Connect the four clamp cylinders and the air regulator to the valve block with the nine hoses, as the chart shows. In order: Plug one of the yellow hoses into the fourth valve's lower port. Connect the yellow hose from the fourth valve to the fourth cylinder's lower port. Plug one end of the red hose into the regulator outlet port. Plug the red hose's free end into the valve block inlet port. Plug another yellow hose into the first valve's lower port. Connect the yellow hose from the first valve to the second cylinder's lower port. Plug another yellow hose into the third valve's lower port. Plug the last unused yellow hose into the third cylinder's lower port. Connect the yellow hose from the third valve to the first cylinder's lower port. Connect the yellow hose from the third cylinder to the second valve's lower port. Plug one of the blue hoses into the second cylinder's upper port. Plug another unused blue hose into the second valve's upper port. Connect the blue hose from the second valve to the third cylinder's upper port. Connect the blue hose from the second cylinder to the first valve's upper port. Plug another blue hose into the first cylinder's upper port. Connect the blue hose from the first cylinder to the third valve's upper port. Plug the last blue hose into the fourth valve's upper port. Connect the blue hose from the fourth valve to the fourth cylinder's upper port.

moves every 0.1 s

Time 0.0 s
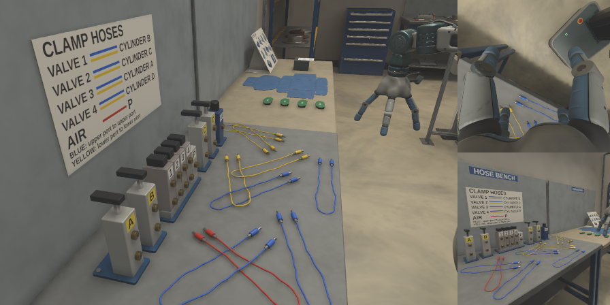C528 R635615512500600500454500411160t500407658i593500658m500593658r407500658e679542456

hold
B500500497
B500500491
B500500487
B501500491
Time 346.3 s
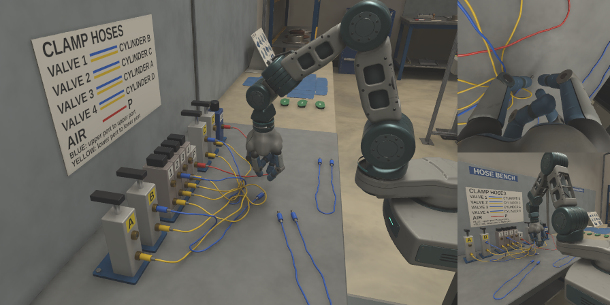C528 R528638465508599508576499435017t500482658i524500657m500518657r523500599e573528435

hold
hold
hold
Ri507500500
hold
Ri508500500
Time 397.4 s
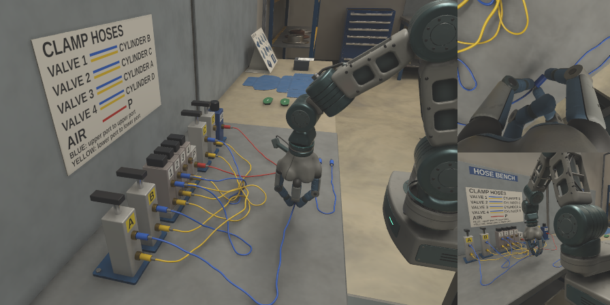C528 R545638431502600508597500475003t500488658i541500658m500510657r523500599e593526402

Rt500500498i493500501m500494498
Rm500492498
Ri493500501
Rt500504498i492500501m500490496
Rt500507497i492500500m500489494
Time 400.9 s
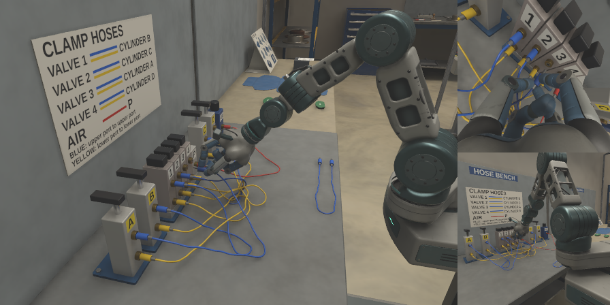C528 R486627456435574517525500597003t500488658i526500659m500510658r523500599e577532418

R490498503498500490500
R494498502498500493500
hold
hold
hold
hold
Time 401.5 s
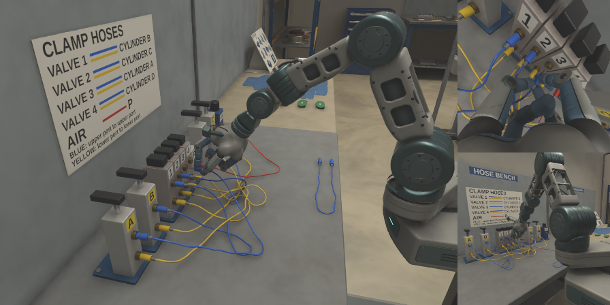C528 R484627456442580515525500597003t500488658i526500659m500510658r523500599e574533420

R498500501500499501500
R497500501500499502500
R497500501500499502500
R497500501
R496499502
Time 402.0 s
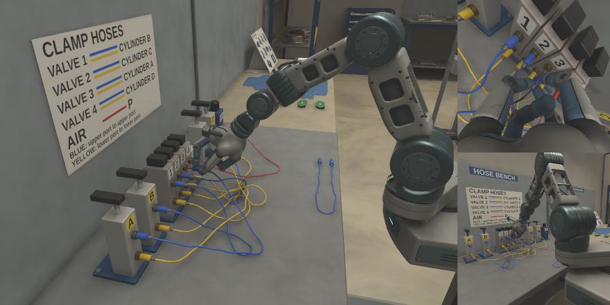C528 R483627457440579514524500597003t500488658i526500659m500510658r523500599e573533420

R496499501
R497500501
R498500501
hold
hold
R500500500
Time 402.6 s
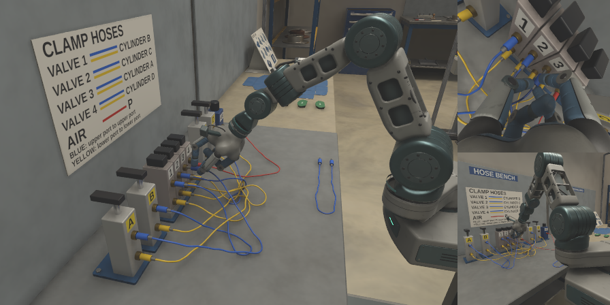C528 R482627457440579514524500597003t500488658i526500659m500510658r523500599e573533421

R502500500
R503501501
R503502501
R501502501
hold
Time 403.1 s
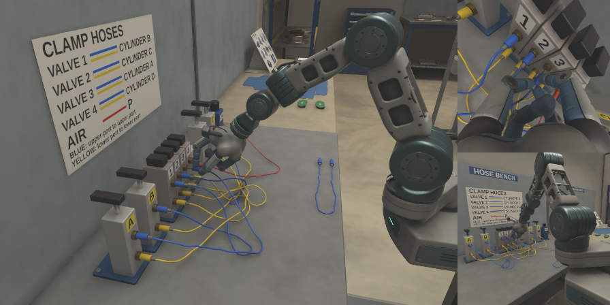C528 R483627457440579514524500597003t500488658i526500659m500510658r523500599e573533421

R498500501
R497500501
R497500501
R498500501
hold
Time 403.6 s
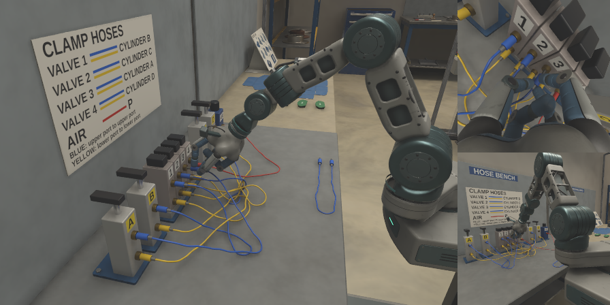C528 R481627458440579514524500597003t500488658i526500659m500510658r523500599e572534421

hold
R499500500
R497500501
R496500501
R496499501
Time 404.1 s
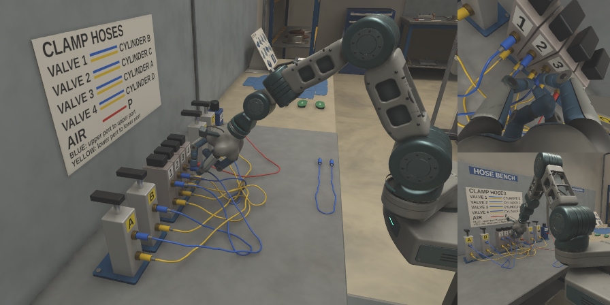C528 R481628458440579514524500597003t500488658i526500659m500510658r523500599e571534422

R496499501
R496500501t500501499i497500498m500497498
R496500501t500502498i496500497m500498498
Rt500503497
Rt500504497i496500497m500497497
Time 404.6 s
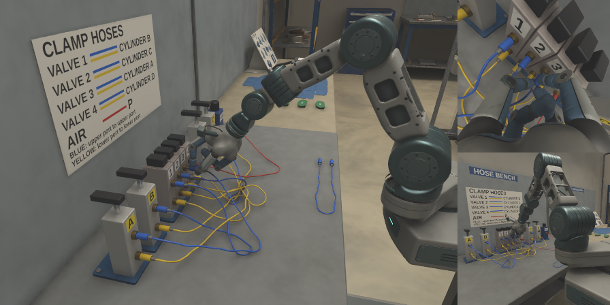C528 R480627458440579514524500597004t500487657i524500657m500511658r523500599e571534422

Rt500505497m500494496
Rt500506498i499500500m500491495
Rt500509499i500500502m500487493
Rt500509500i499500502m500486492
Rt500510499i499500502
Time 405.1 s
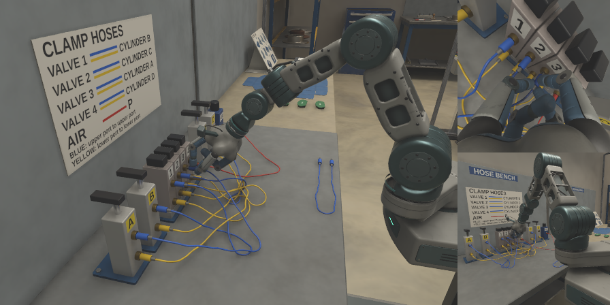C528 R480627458440579514524500597003t500489659i523500657m500511657r523500599e571534422

Rt500512496i501500502
Rt500513493i502500501
Rt500509493i503500500m500486492
hold
Rt500500498i500500499m500492496
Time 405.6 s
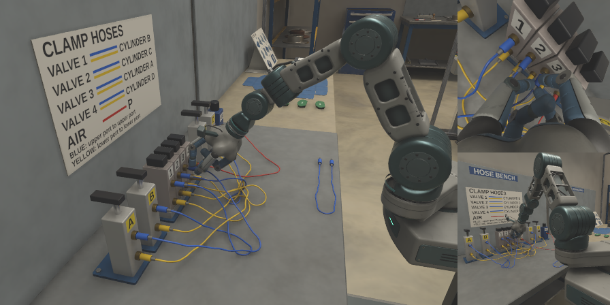C528 R480627458440579514523500597002t500490659i525500658m500511657r523500599e571534422

Rt500501497i499500499m500488494
Rt500503496i498500498m500487493
Rt500507495i498500498m500486492
Rt500511495i498500499m500486492
Rt500514495i498500500
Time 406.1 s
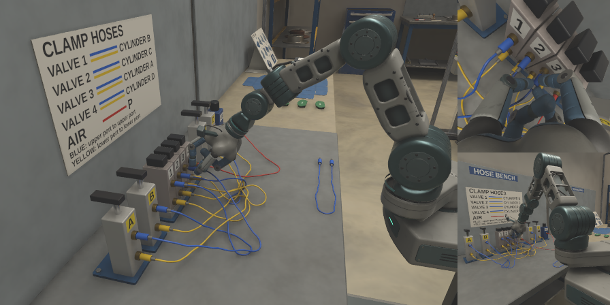C528 R480627458440579514524500597003t500487657i524500656m500509656r523500599e571534422

hold
R498500501
R496499502
R494499502t500502499i501500501m500494497
R493500503t500504498m500490495
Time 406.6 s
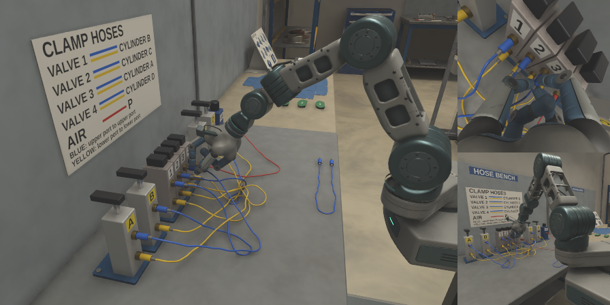C528 R479627458440579514524500597003t500488658i524500657m500510657r523500599e570534422

R492500503t500506497i502500501m500487492
R491499503t500509496i502500502m500486492
R491499503t500511495
R491500504t500514493i502500501m500486492
R492500503
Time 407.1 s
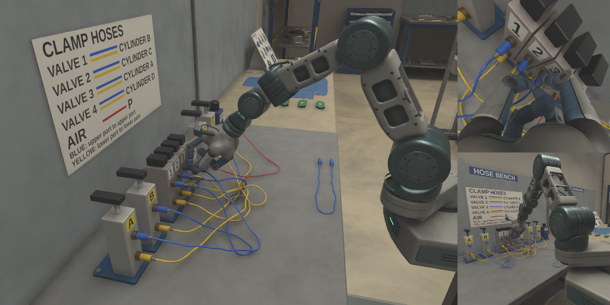C528 R478627458441579514524500597002t500488658i525500659m500510657r523500599e569535423

Rt500503499i498500499m500495498
Rt500504498i497500497m500491495
Rt500506497m500487493
Rt500509496i496500497m500486492
R492499503t500511495
Rt500513494i498500500
R494499503
R498499502
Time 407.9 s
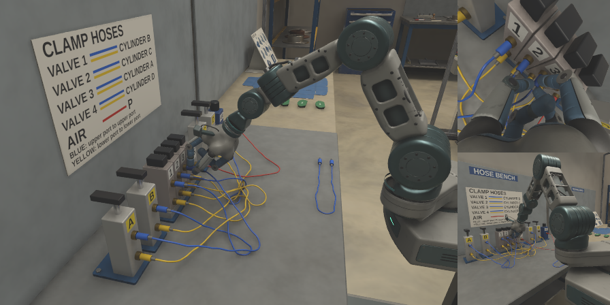C528 R478627458441579514524500597002t500489658i523500656m500510657r523500599e569535423

R501499501
R504500500
R505500500
Rt500503498i503500502m500492496
Rt500504497i504500503m500487493
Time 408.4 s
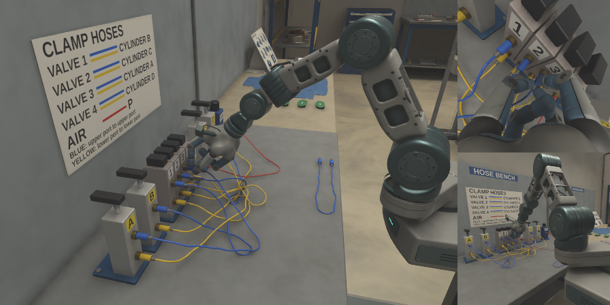C528 R479627458440578515524500597003t500488659i524500657m500510657r523500599e570534422

Rt500506496i505500503m500486492
Rt500509494
Rt500497497i500500499m500506500
Rt500491498i498500498
Rt500491498i497500498m500506500
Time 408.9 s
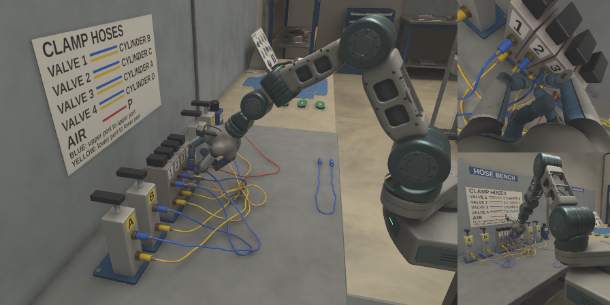C528 R479627458440579515524500597013t500482656i526500658m500514657r523500599e571534422

Rt500490501i497500499m500506500
Rt500498502
Rt500503502i499500500m500502501
hold
hold
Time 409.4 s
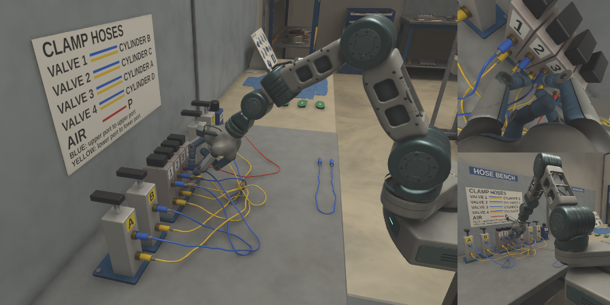C528 R479627458440579515524500597019t500480658i525500658m500518657r523500599e571534422

Ri498500499
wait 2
R509490499
R519480499499502499500
R536477506494508497500t500501500i500500501
R549481516489514495500
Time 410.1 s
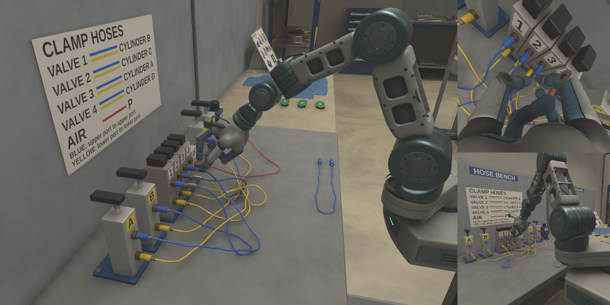C528 R487621459442580515528503596018t500480658i523500657m500518658r523500599e578530419

R556489525486519494500i501500501
R558495529485522493500t500501500i501500500
R557500531485523492500
R556503532486524491500
R556505533487525491500
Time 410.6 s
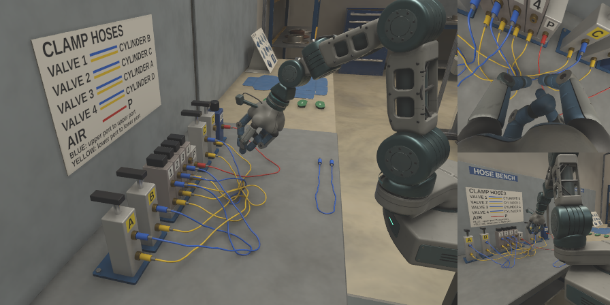C528 R517618473457589513563519575017t500482658i524500658m500518658r523500599e589526420

R556506532488526491500
R557508532489526491500
R557509533490526491500
R556511533491526491500
R555513532493527490500
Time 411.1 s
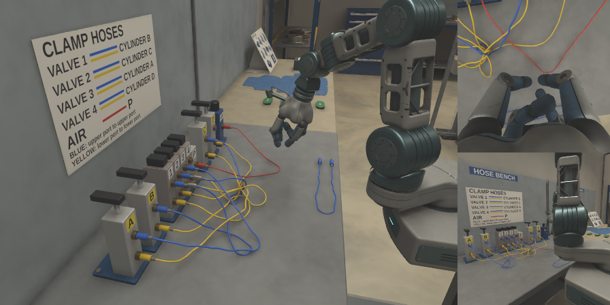C528 R547623490477597511592518534017t500482658i524500658m500518658r523500599e591525427

R555514531494527490500
R555515531495526491500
R554519531496526491500
R551523529498525491500e498509531
R538527521499519493500e498510528
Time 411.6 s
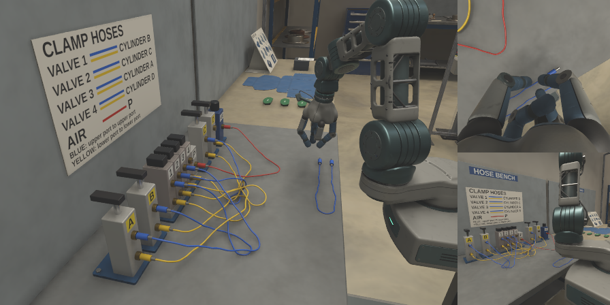C528 R576632506497600508599504487017t500482658i524500658m500518658r523500599e590528441

R524529513500512495500e497510524
R510525507e497508518
R503518502e498505512
R500510500e499503504
hold
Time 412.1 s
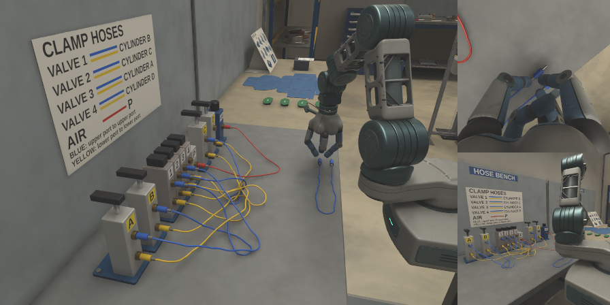C528 R582643509502600508597500476017t500482658i524500658m500518658r523500599e589531450

R499500500500500500500
hold
R500500500
Ri506500499
hold
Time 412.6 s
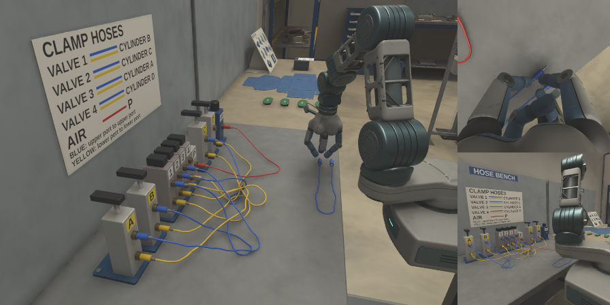C528 R582643509502600508597500476017t500482658i527500657m500518658r523500599e589531450

Ri507500499
Ri509500500
Ri510500501
Ri509500501
hold
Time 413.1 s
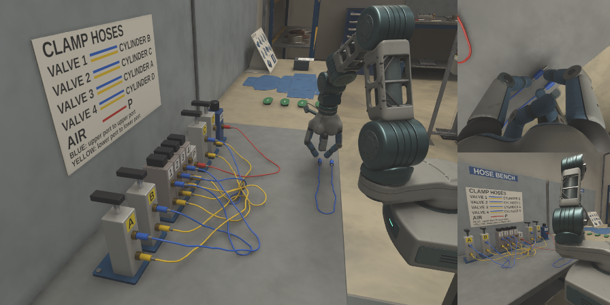C528 R582643509502600508597500476017t500482658i539500658m500518658r523500599e589531450

hold
Ri501500500
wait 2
R500505500500501500500
R500511501500502500500
R499515502
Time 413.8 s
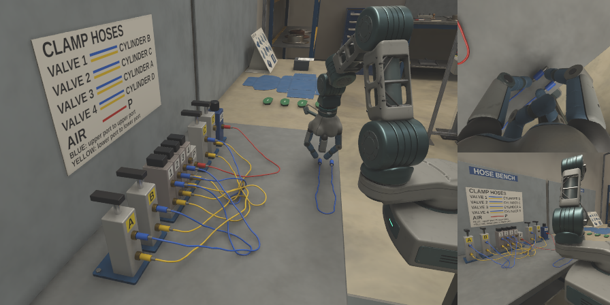C528 R582645509502600508597500475017t500482658i541500658m500518658r523500599e589532451

R499516502
R500514500
R500509500
R500505500
R500503500
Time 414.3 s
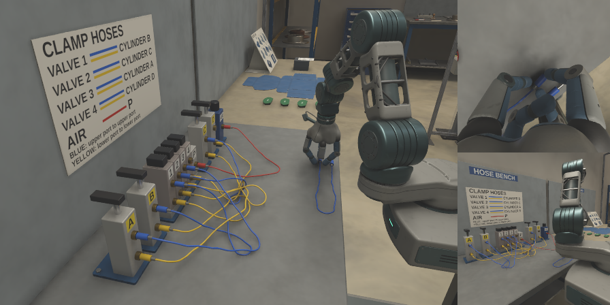C528 R582651510502600508597500474017t500482658i541500658m500518658r523500599e588534455

R500502500500501500500
hold
Ri499500500
hold
hold
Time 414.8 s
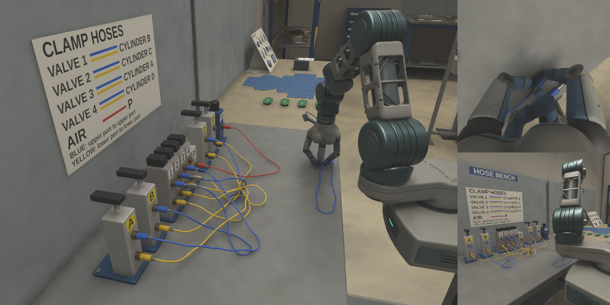C528 R582652510502600509596500473017t500482658i541500657m500518658r523500599e588534455

Rt500506500i499500500m500494500
hold
Rm500494499
Rm500492498
Rm500492498
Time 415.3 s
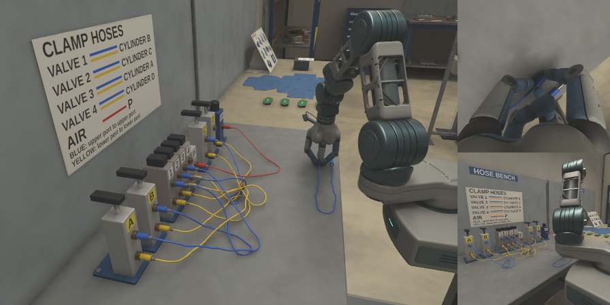C528 R582652510502600509596500473005t500487658i541500657m500511658r523500599e588534455

Rt500502499
Rt500504498m500491497
Rt500506497i499500501m500489495
Rt500507496m500488493
Rt500508496m500489494
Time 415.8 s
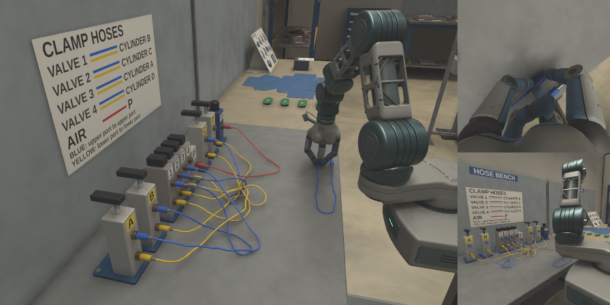C528 R582652510502600509596500473003t500487658i541500658m500509658r523500599e588534455

hold
hold
R500501499t500502499i500500499m500497497
R500500499t500503499i501500499
R500497499t500504499
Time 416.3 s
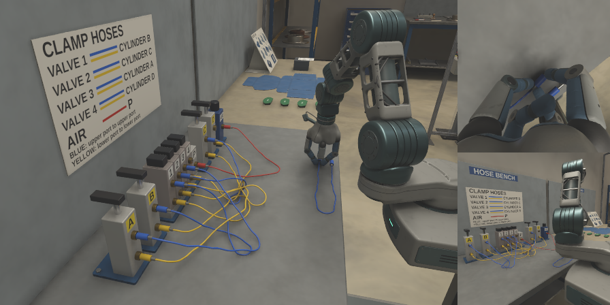C528 R582652510502600508596500473004t500487658i541500657m500511657r523500599e588534455

R500492500t500505498i500500499m500492495
R500480500t500506497m500489494
R500470500t500506497i500500501m500487494
R500471500
R500479501
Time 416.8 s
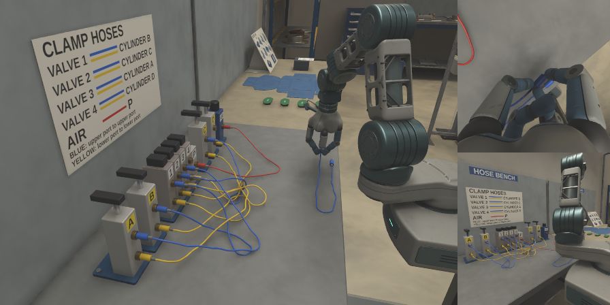C528 R582640510502600509596500474003t500487658i542500658m500510657r523500599e589531449

R500489501t500501499m500496498
Rt500502498m500494497
Rt500504498m500492496
Rt500506497m500490495
Rt500508497m500489494
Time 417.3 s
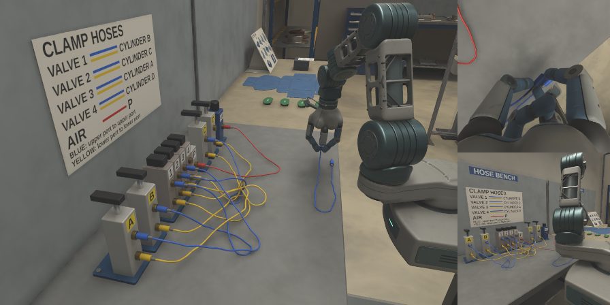C528 R582638510502600508596500474003t500486658i542500658m500509657r523500599e590530448

Rt500510496i493500500m500489493
Rt500511495i493500501m500488493
Rt500512495i494500502
Rt500512494i494500502m500486492
Ri493500501
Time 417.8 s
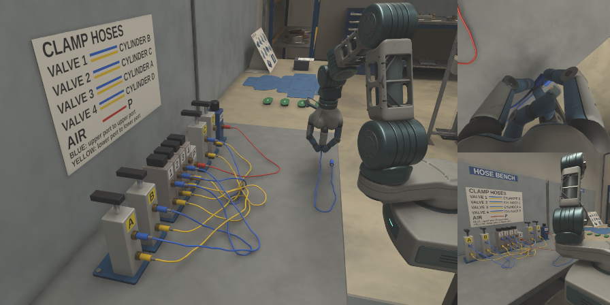C528 R582638510502600508596500473002t500488658i539500661m500510657r523500599e590530448

Rt500511493i491500500m500486492
Rt500511492i492500499
hold
hold
hold
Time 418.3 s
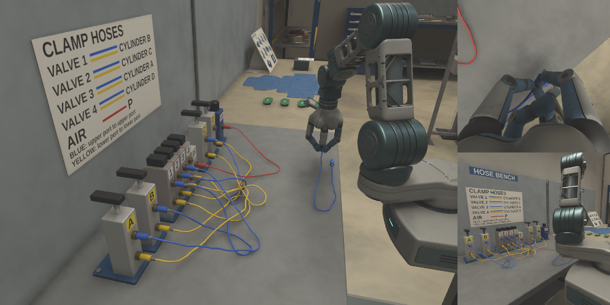C528 R582638510502600508596500474002t500489656i532500661m500511657r523500599e590530448

hold
R491494495501494502500
R480488488501488504500
R466483479503481507500
R456482474504475510500
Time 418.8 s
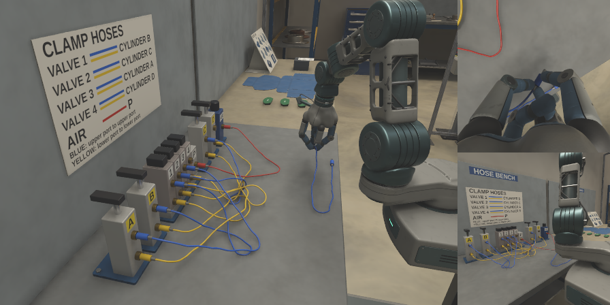C528 R571633504493599511600508494002t500489656i532500661m500511658r523500599e590528441

R451482471505472511500
R450482471506472511500
R449483470508472511500
R449485470509472511500
R448487470511472511500
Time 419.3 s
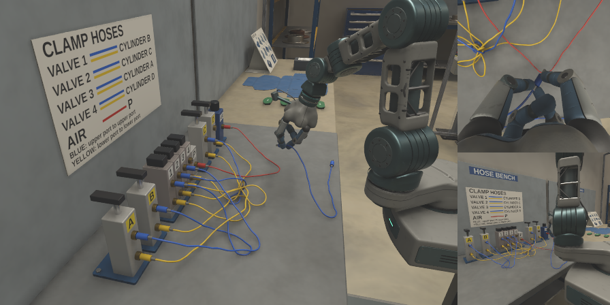C528 R544624488468594515586522545002t500489656i532500661m500511658r523500599e592526425

R448489470513473511500
R448490469514473510500
R448491469515474510500
R447494470517475510500
R447497471518476510500
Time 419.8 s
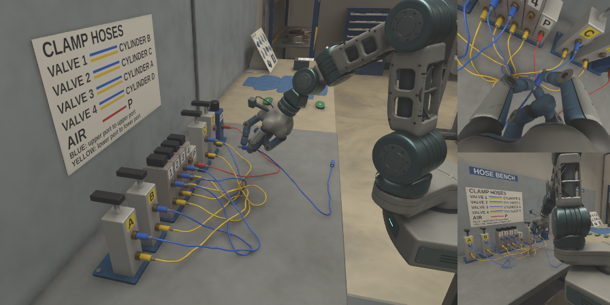C528 R516620472445581518551516585002t500489656i532500661m500511658r523500599e592526418

R446501473518477509500
R446506478517481508500
R455514488512488506500e474511509
R466519496507494504500e474514510
R479518502503498502500
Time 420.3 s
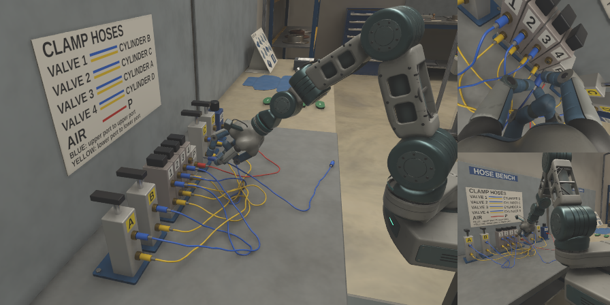C528 R493625465433571519527500596002t500489656i532500661m500511658r523500599e581530421

R487514505
R494507504
hold
hold
hold
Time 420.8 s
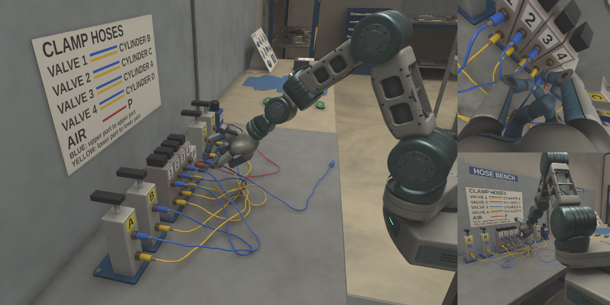C528 R490628466432571520528500596002t500489656i532500661m500511658r523500599e577532424

hold
R495500502499500498500
R490500504499501495500
R490500504499502495500
R494500502499502497500
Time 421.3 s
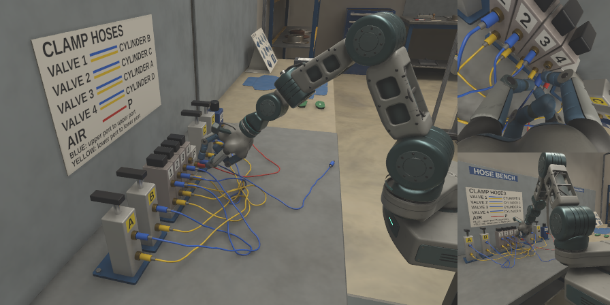C528 R487628467437575520529500596002t500489656i532500661m500511658r523500599e575533424

R498499501
R499500501500500499500
R500500500
hold
hold
R499499500499501499500
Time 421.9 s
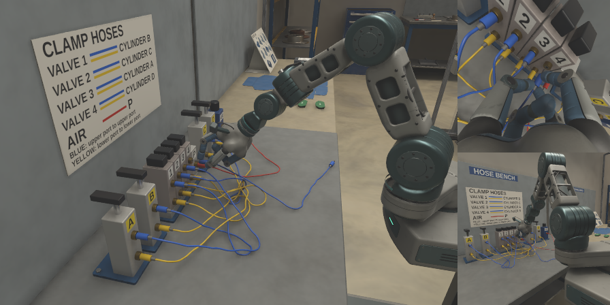C528 R487628467437576520530500596002t500489656i532500661m500511658r523500599e574533424

R497499500499502498500
R496499501499502499500
R496500501
R497500501
R497500501
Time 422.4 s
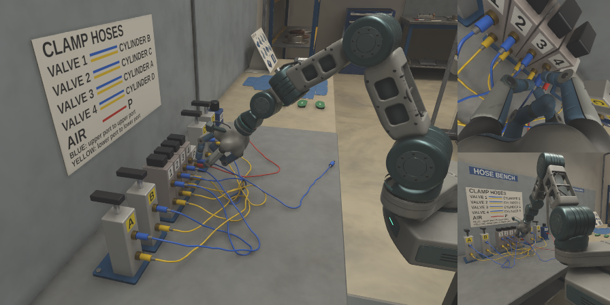C528 R485628467439577520532500595002t500489656i532500661m500511658r523500599e573534424

R497500501
R497500501
hold
hold
R500499500
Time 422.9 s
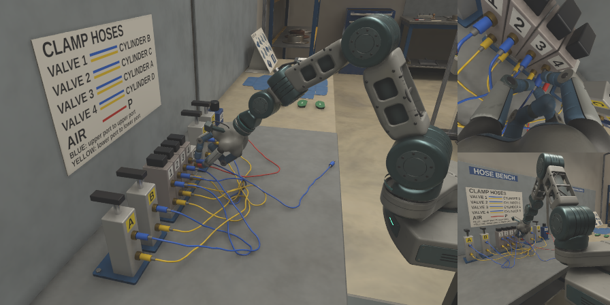C528 R484628467439577520532500595002t500490656i532500661m500511658r523500599e573534424

R502500500
R503501500
R503502501
hold
R500501502
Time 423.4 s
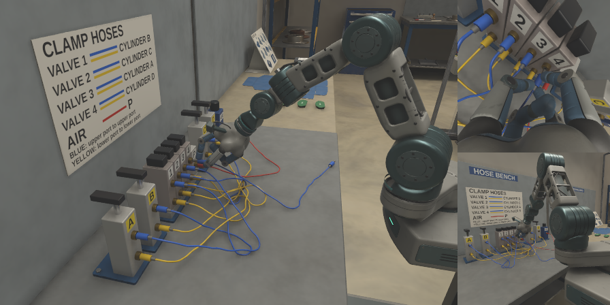C528 R485628468439577520532500595002t500490656i532500661m500511658r523500599e573534424

R498500501
R497500501
R497500501
R498500501
hold
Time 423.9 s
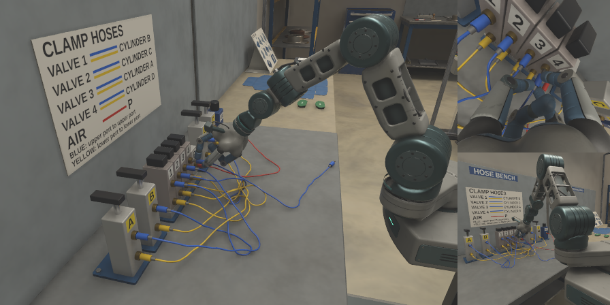C528 R484628468439577520532500595002t500490656i532500661m500511658r523500599e572534425

hold
hold
R498500500
R497500501
R497500501
R496499501
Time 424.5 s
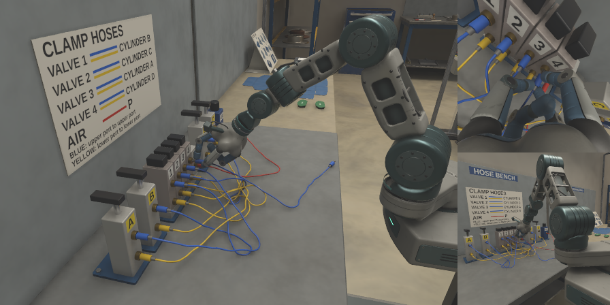C528 R483628468439577520532500595002t500490656i531500661m500511658r523500599e572534425

R496499501
R495500501
hold
hold
hold
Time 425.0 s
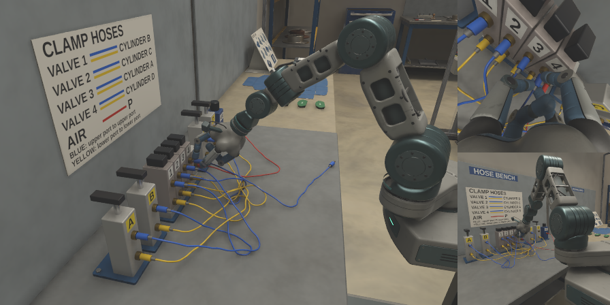C528 R482628468439577520532500595002t500490655i531500661m500511658r523500599e571535426

hold
R497499501
R495499501
R493499502
R492499502
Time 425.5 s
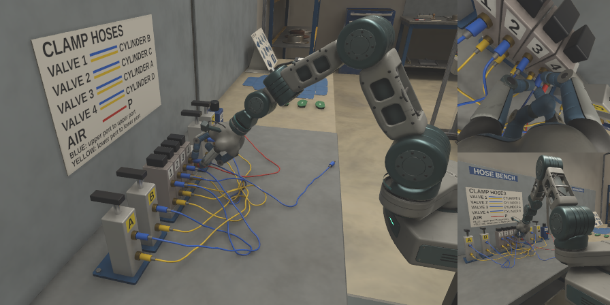C528 R482628469440577520532501595002t500490655i531500660m500511658r523500599e571535426

R492499502t500498503m500496499
R491500503t500496505i497500500m500493497
R490500503i495500500m500489495
R490500503t500498503m500486492
R491500502t500503499m500486492
